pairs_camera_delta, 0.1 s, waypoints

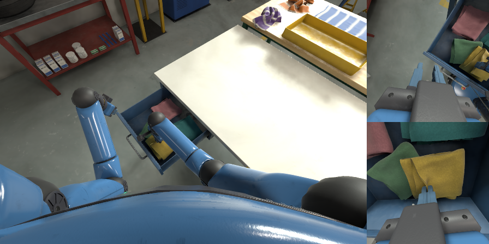R -137 93 900, -11 45 89, 69 68 -26, 3. L -336 -58 772, -6 9 99, 86 51 1, 28. Base. Head 0 62. Camera 1544, 0 -47 -88

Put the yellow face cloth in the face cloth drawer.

R: position x=-5 y=-5 z=-1 rotation rx=-0.5 ry=-0.2 rz=+0.2 grip=+2 | L: position x=+0 y=+0 z=+0 | base forward=+0 left=+0 turn_left=+0.0
